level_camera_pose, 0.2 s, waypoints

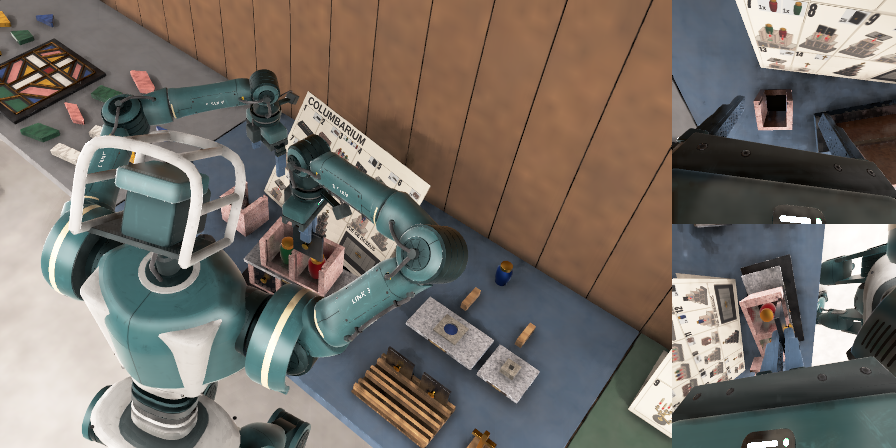R -14 1007 846, 0 100 0, -51 0 -86, 5. L -118 1117 1176, 0 100 1, 57 1 -82, 104. Base. Camera 1308, 3 75 66, 100 -4 0
R496752462500600500449500414005 L471779544500600501557501418104 B500500500

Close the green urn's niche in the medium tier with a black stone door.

R497754461500600500449500414000 L470779544
